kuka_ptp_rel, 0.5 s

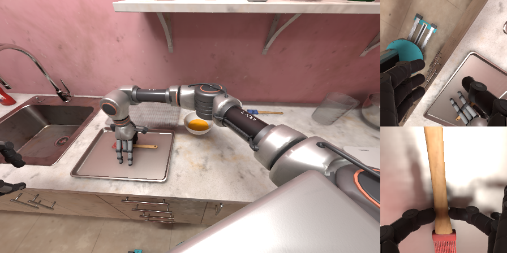R joints 82 3 -89 60 -93 86 85, 572 58 83, -7 4 -100, -88 47 8, 15, tips 0 -19 129, 23 89 140, 0 14 131, -23 78 145. L joints 131 60 -119 114 -70 89 48, 430 301 288, 0 0 -100, 100 0 0, 53, tips 0 36 145, 23 -35 146, 0 -35 146, -23 -35 146. Torso joints 712. Base. Head -24 46. Camera 124 -33 603, 64 -28 -72, -41 -91 0

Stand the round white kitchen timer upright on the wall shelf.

R: PTP_REL {A1 -0.19, A2 -0.15, A3 -0.09, A4 -0.34, A5 -0.11, A6 -0.17, A7 -0.19}
R: GRIP(0.9)
L: PTP_REL {A1 0.00, A2 0.05, A3 0.00, A4 -0.03, A5 -0.01, A6 0.02, A7 -0.07}
L: GRIP(53.6)
